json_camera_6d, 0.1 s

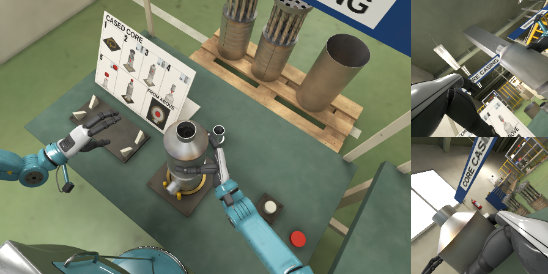R -49 31 728, -93 -37 8, 37 -84 41, 96, tips 14 -15 121, 20 113 119, 3 113 122. L -273 -20 775, 63 -29 72, -46 61 65, 96, tips 15 12 123, 21 -106 124, 4 -106 126. Base. Camera 956, 6 -43 -90
{"right": {"position": [-0.049, 0.031, 0.728], "rotation": [0.088, -0.408, -0.909, 0.365, -0.836, 0.410], "gripper": 0.096, "thumb": [0.014, -0.015, 0.121], "index": [0.020, 0.113, 0.119], "middle": [0.003, 0.113, 0.122]}, "left": {"position": [-0.273, -0.020, 0.775], "rotation": [0.624, 0.740, -0.253, -0.459, 0.609, 0.647], "gripper": 0.096, "thumb": [0.015, 0.012, 0.123], "index": [0.021, -0.106, 0.124], "middle": [0.004, -0.106, 0.126]}, "base": [0.000, 0.000, 0.000]}

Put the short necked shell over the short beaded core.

{"right": {"position": [-0.049, 0.036, 0.738], "rotation": [0.087, -0.409, -0.908, 0.366, -0.835, 0.411], "gripper": 0.096, "thumb": [0.017, 0.010, 0.125], "index": [0.020, 0.095, 0.125], "middle": [0.005, 0.099, 0.125]}, "left": {"position": [-0.273, -0.020, 0.775], "rotation": [0.623, 0.740, -0.253, -0.459, 0.609, 0.647], "gripper": 0.096, "thumb": [0.015, 0.012, 0.123], "index": [0.021, -0.106, 0.124], "middle": [0.004, -0.106, 0.126]}, "base": [0.000, 0.000, 0.000]}
